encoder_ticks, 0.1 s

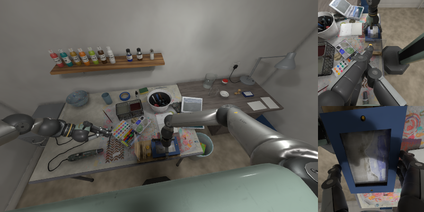R joints 56 24 -104 85 -58 -28 147, 405 -100 43, 0 1 -100, 100 -1 0, 126, tips 0 -79 143, 23 68 147, 0 67 146, -23 68 147. L joints 70 80 -93 115 -43 27 123, 412 235 324, 1 -74 -68, -100 4 -6, 0, tips 0 -22 143, 23 -3 154, 0 -32 158, -23 -10 156. Torso joints 908. Base. Head -9 52. Camera 130 -10 889, 61 -9 -78, -15 -99 0
2680,2317,868,3011,1391,1726,3724,126,0,-79,143,23,68,147,0,67,146,-23,68,147,2844,2957,986,3353,1559,2350,3443,0,0,-22,143,23,-3,154,0,-32,158,-23,-10,156,908,0,0,2048,1950,2634

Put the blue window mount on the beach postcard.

2678,2316,867,3005,1396,1727,3719,114,0,-66,148,23,61,149,0,59,148,-23,60,148,2844,2957,986,3353,1559,2350,3443,0,0,-37,132,23,-9,156,0,-15,156,-23,-9,156,908,0,0,2048,1948,2634
